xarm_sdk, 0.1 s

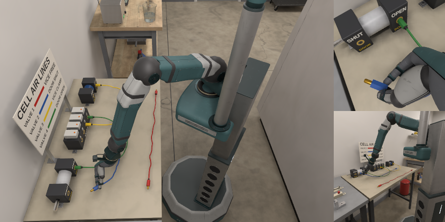R 310 564 92, -31 71 -64, 78 -19 -59, 4, tips 15 33 124, 16 60 125, 6 45 63. Base. Camera -170 784 1107, 33 -57 -75, -86 -52 1
arm.set_servo_cartesian([309.8, 564.2, 92.4, -137.2, -29.6, 51.5])
arm.set_gripper_position(37)
arm.move_thumb(14.6, 32.9, 124.3)
arm.move_index(15.6, 59.5, 125.2)
arm.move_middle(6.5, 44.7, 63.2)
base.move(0.0, 0.0, 0.0)

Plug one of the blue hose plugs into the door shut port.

arm.set_servo_cartesian([315.0, 568.9, 90.6, -133.4, -26.2, 41.7])
arm.set_gripper_position(0)
arm.move_thumb(16.7, 44.5, 121.0)
arm.move_index(17.9, 49.0, 122.2)
arm.move_middle(6.4, 44.7, 63.0)
